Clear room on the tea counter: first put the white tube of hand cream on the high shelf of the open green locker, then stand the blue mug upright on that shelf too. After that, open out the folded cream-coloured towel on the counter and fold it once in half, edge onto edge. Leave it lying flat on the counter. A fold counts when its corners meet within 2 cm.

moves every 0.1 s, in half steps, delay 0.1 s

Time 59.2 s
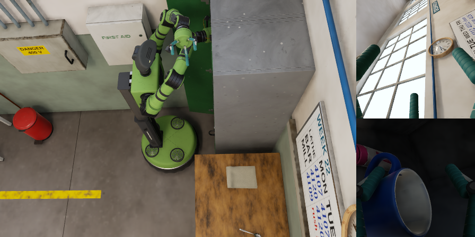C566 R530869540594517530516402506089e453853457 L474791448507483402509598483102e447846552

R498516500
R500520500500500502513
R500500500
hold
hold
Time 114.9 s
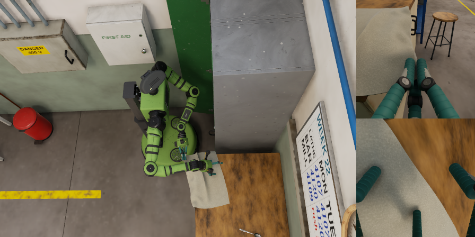C566 R503999385562577516574436519098e399980369 L447999400507517402414451485005e467999521

R500504500
R500506500
hold
R507506496500502500500
R520508494500506500500
R534508488500510500500
R548506485500512500500
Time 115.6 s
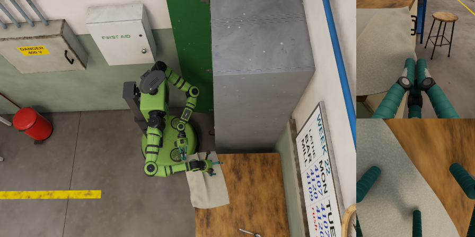C566 R503999385562577515575436518099e399979369 L447999401507517402414451485005e467999521

R553506484500512500500
R551506485500512500500 L504502498500500500500
R542506488
R527506492
hold
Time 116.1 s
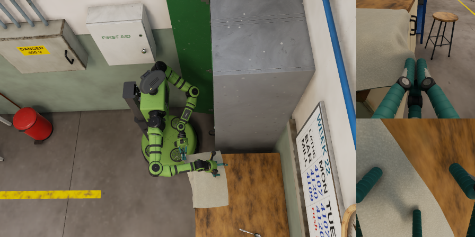C566 R511999382563577511576436512098e407977369 L447999401507517402414451485005e467999521

hold
hold
hold
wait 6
R503506497501502499500
R504508496 L503502500
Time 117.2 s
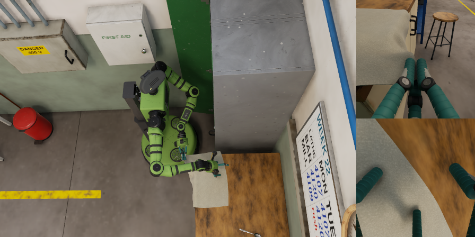C566 R512999382563577511576436512098e409977369 L447999401507517402414451485005e467999521

R510508493504504498500 L506502500
R518508490503504500500 L511504500
R531508485501506499500 L523506502500498500500
R541508481500510500500 L534508502
R549506477499512499500 L543512505497496500500
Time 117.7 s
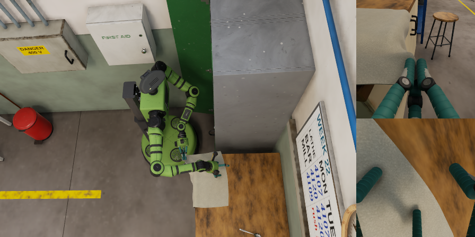C566 R514999381563577511576436509098e410977369 L448999401508517402414451485005e467999522

R553506473499514499500 L547512506
R554506472499514499500 L550514506496496502500
R553506473499514499500 L548512507
R549506475499512499500 L544512506497496500500
R543506478498512496500 L537510505
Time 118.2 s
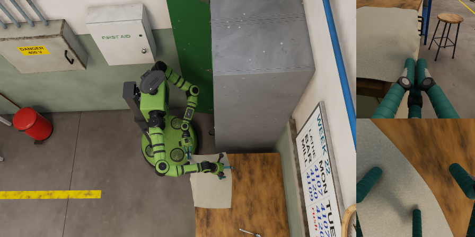C566 R522999377563577507577437504098e419975369 L456999402510515402414451484005e467999525

R536506482 L530508503
R527506487 L520508502499498501500
R518508490499504499500
hold
hold
